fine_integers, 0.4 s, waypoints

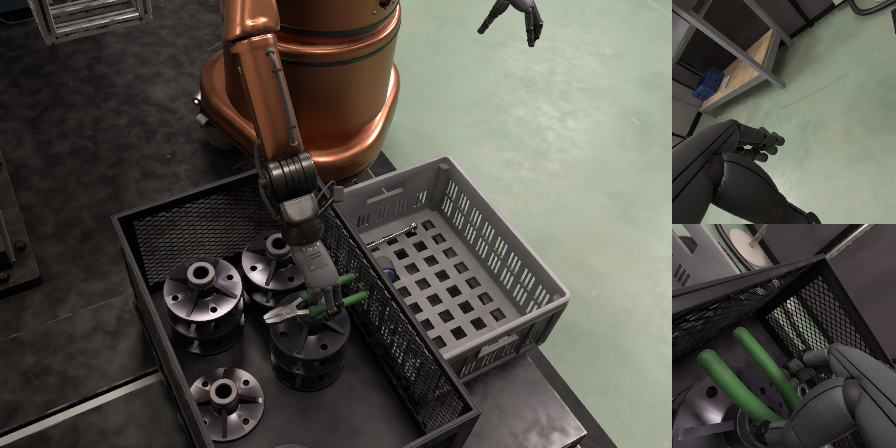R 241 -660 402, -2 -3 -100, 72 -70 1, 43, tips 13 14 104, 20 70 105, 5 69 105, -8 34 48. L 424 -62 562, 0 0 -100, -100 0 0, 81, tips 13 10 103, 18 -89 104, 3 -89 105, -11 -90 102. Camera 379 -1240 1311, -13 62 -77, 96 29 7
24127,-65962,40233,28773,12151,-379,4324,1262,1369,10443,1975,7046,10523,458,6860,10518,-837,3394,4843,42403,-6212,56203,22201,-22196,10,8060,1260,1027,10332,1776,-8898,10428,338,-8947,10526,-1057,-9013,10209

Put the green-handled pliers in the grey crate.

23408,-66536,42862,28824,12128,-280,2826,1563,5172,9042,1830,4866,10125,425,4788,9925,-838,3565,4731,42394,-6215,56183,22210,-22204,4,8060,1260,1027,10332,1776,-8898,10428,338,-8947,10526,-1057,-9013,10209
